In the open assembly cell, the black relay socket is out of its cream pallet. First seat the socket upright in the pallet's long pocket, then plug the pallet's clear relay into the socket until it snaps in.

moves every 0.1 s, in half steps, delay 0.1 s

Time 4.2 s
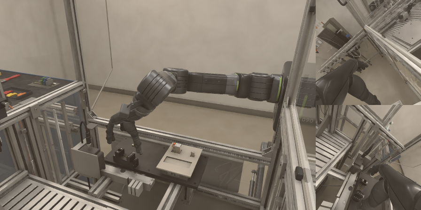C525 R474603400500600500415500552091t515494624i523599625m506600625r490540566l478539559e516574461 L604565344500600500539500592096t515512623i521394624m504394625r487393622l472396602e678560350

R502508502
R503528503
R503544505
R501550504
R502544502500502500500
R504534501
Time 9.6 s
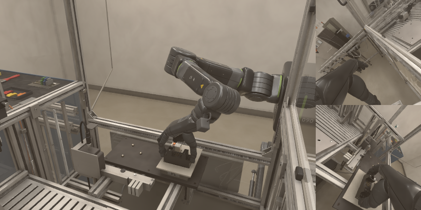C525 R515610394501600502408500540074t516503625i523592625m506593625r490542556l478542551e520556459 L604565344500600500539500592096t515512623i521394624m504394625r487393622l472396602e678559350

R503504503
R503502503
R504504501
R504506501
R502506500
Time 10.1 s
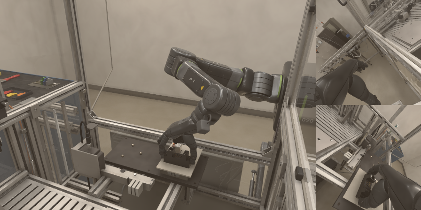C525 R515611394501600501408500540074t515504625i523592625m506593626r490542556l478542551e520557460 L604565344500600500539500592096t515512623i521394624m504394625r487393622l472396602e678559350

hold
hold
R502490498
R502478500
R502476500
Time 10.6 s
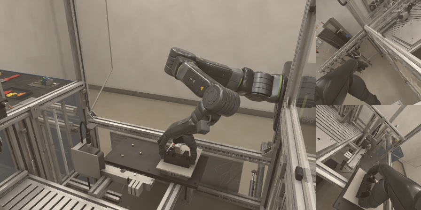C525 R515610394501600502408500540074t516503625i523592625m506593626r490542556l478542551e520557459 L604565343500600500539500592096t515512623i521394624m504394625r487393622l472396602e678559350

L503496503
hold
hold
R504498501
R502498498505500497500
R502498498510500494500
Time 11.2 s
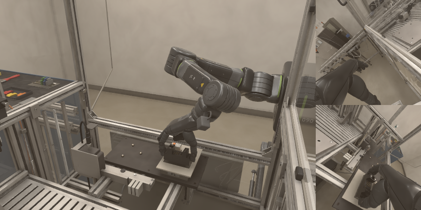C525 R515608394501600502408500540074t516503625i523592625m506593626r490542556l478542551e520556459 L604565344500600500539500592096t515512623i521394624m504394625r487393622l472396602e678559350

R500500498514498493500
R500502500511498494500
R500504500509500498500
R502506502
R504506501
